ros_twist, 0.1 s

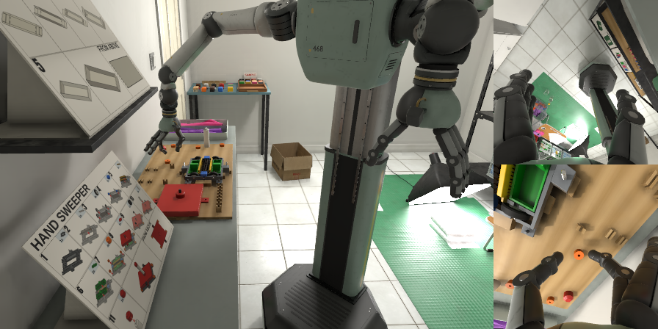R 317 -632 886, 5 0 -100, 98 -17 5, 39, tips 0 -29 145, 23 102 129, 0 28 147, -23 102 129. L 455 358 1159, 0 0 -100, 0 -100 0, 126, tips 0 76 145, 23 -74 147, 0 -74 147, -23 -74 147. Base. Camera 1032 502 1400, -66 -63 -41, -69 72 0

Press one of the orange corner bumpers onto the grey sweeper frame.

right_twist: {linear: {x: 0.007, y: -0.086, z: -0.080}, angular: {x: -0.01, y: -0.02, z: -0.61}}
right_gripper: {position: 0.039}
right_thumb: {thumb_x: 0.000, thumb_y: 0.000, thumb_z: 0.000}
right_index: {index_x: 0.000, index_y: 0.000, index_z: 0.000}
right_middle: {middle_x: 0.000, middle_y: 0.000, middle_z: 0.000}
right_ring: {ring_x: 0.000, ring_y: 0.000, ring_z: 0.000}
left_twist: {linear: {x: 0.000, y: 0.000, z: 0.000}, angular: {x: 0.00, y: 0.00, z: 0.00}}
left_gripper: {position: 0.126}
left_thumb: {thumb_x: 0.000, thumb_y: 0.000, thumb_z: 0.000}
left_index: {index_x: 0.000, index_y: 0.000, index_z: 0.000}
left_middle: {middle_x: 0.000, middle_y: 0.000, middle_z: 0.000}
left_ring: {ring_x: 0.000, ring_y: 0.000, ring_z: 0.000}
cmd_vel: {linear: {x: 0.000, y: 0.000}, angular: {z: 0.00}}
